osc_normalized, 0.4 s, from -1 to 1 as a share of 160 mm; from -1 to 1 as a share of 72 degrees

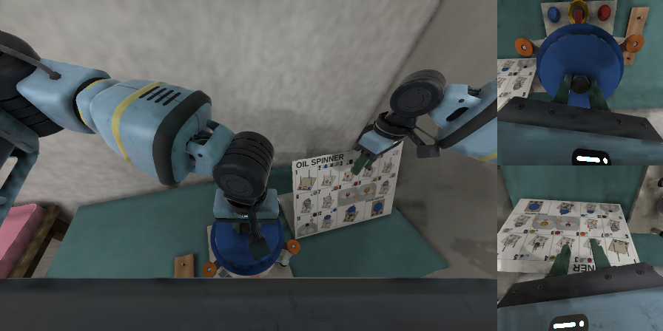R 456 -319 288, 0 0 -100, -50 87 0, 38. L 296 4 261, 0 0 -100, 2 100 0, 31. Base. Camera 144 0 636, 67 0 -74, 0 -100 0

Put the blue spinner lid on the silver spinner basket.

[0.000, 0.000, 0.000, 0.000, 0.000, 0.000, 0.31, 0.005, 0.001, -0.052, 0.000, 0.000, 0.000, 0.99, 0.000, 0.000, 0.000]
